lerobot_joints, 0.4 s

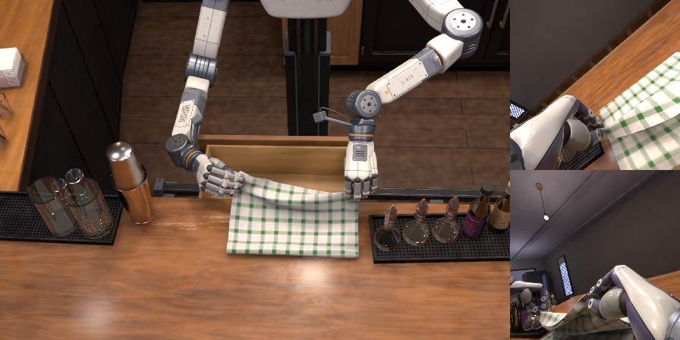R joints 25 15 -4 69 120 -47 -45, 676 -155 1158, 28 94 -17, 78 -12 62, 0, tips 17 41 125, 21 55 127, 5 51 126, -13 47 122, -28 49 109. L joints 83 32 -93 86 40 -57 68, 708 125 1150, 20 -1 -98, -98 4 -20, 0, tips 15 -40 124, 23 -52 126, 4 -50 125, -12 -47 122, -28 -49 110. Torso joints 900. Base. Camera 1639 40 2453, -61 -10 -79, -7 100 -7
{"right_j1.pos": 25.3, "right_j2.pos": 15.3, "right_j3.pos": -3.6, "right_j4.pos": 69.1, "right_j5.pos": 119.9, "right_j6.pos": -47.0, "right_j7.pos": -44.7, "right_grip.pos": 0, "right_thumb_x.pos": 17.3, "right_thumb_y.pos": 40.6, "right_thumb_z.pos": 124.7, "right_index_x.pos": 21.3, "right_index_y.pos": 55.4, "right_index_z.pos": 127.0, "right_middle_x.pos": 5.1, "right_middle_y.pos": 51.0, "right_middle_z.pos": 125.8, "right_ring_x.pos": -12.5, "right_ring_y.pos": 47.0, "right_ring_z.pos": 122.0, "right_little_x.pos": -27.8, "right_little_y.pos": 49.3, "right_little_z.pos": 109.3, "left_j1.pos": 82.6, "left_j2.pos": 32.4, "left_j3.pos": -92.7, "left_j4.pos": 85.9, "left_j5.pos": 39.9, "left_j6.pos": -57.1, "left_j7.pos": 67.7, "left_grip.pos": 0, "left_thumb_x.pos": 14.9, "left_thumb_y.pos": -39.6, "left_thumb_z.pos": 124.1, "left_index_x.pos": 22.8, "left_index_y.pos": -51.6, "left_index_z.pos": 126.1, "left_middle_x.pos": 3.8, "left_middle_y.pos": -50.5, "left_middle_z.pos": 124.6, "left_ring_x.pos": -12.4, "left_ring_y.pos": -47.3, "left_ring_z.pos": 121.9, "left_little_x.pos": -27.6, "left_little_y.pos": -49.3, "left_little_z.pos": 109.5, "t1.pos": 900.2, "forward.pos": 0.0, "left.pos": 0.0, "turn_left.pos": 0.0}

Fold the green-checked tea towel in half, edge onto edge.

{"right_j1.pos": 24.6, "right_j2.pos": 15.0, "right_j3.pos": -2.1, "right_j4.pos": 62.8, "right_j5.pos": 122.0, "right_j6.pos": -56.4, "right_j7.pos": -60.5, "right_grip.pos": 0, "right_thumb_x.pos": 19.0, "right_thumb_y.pos": 71.8, "right_thumb_z.pos": 108.9, "right_index_x.pos": 19.1, "right_index_y.pos": 31.4, "right_index_z.pos": 116.8, "right_middle_x.pos": 5.1, "right_middle_y.pos": 42.0, "right_middle_z.pos": 120.8, "right_ring_x.pos": -12.5, "right_ring_y.pos": 46.8, "right_ring_z.pos": 121.9, "right_little_x.pos": -27.8, "right_little_y.pos": 49.3, "right_little_z.pos": 109.4, "left_j1.pos": 80.1, "left_j2.pos": 31.9, "left_j3.pos": -93.3, "left_j4.pos": 85.4, "left_j5.pos": 43.1, "left_j6.pos": -59.3, "left_j7.pos": 67.4, "left_grip.pos": 0, "left_thumb_x.pos": 19.1, "left_thumb_y.pos": -69.9, "left_thumb_z.pos": 109.2, "left_index_x.pos": 18.7, "left_index_y.pos": -32.2, "left_index_z.pos": 116.6, "left_middle_x.pos": 4.6, "left_middle_y.pos": -43.1, "left_middle_z.pos": 120.6, "left_ring_x.pos": -12.4, "left_ring_y.pos": -47.2, "left_ring_z.pos": 121.9, "left_little_x.pos": -27.6, "left_little_y.pos": -50.0, "left_little_z.pos": 109.4, "t1.pos": 899.9, "forward.pos": 0.0, "left.pos": -0.1, "turn_left.pos": 0.0}
